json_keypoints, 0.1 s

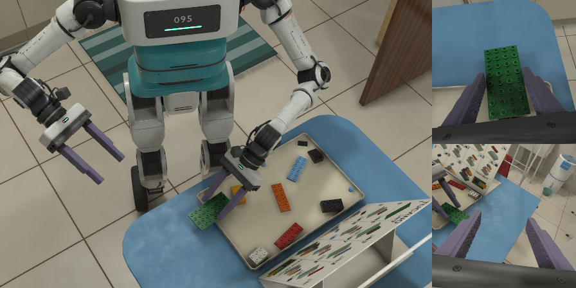R 496 -236 325, 61 63 -48, 77 -62 16, 76. L 506 31 62, 35 -62 -70, -88 -48 -1, 62. Base. Camera 1241 -133 1462, -56 12 -82, 18 98 3
{"right": {"points": [422.9, -311.2, 382.5, 459.4, -206.2, 316.7, 532.8, -265.4, 332.5]}, "left": {"points": [463.9, 105.6, 146.0, 469.5, 11.2, 61.5, 541.5, 50.9, 62.0]}, "base": [0.0, 0.0, 0.000]}

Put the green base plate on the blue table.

{"right": {"points": [447.0, -305.2, 342.3, 464.7, -197.6, 273.1, 546.4, -245.7, 285.2]}, "left": {"points": [444.4, 121.3, 150.2, 469.0, 33.5, 65.9, 520.6, 71.5, 65.7]}}
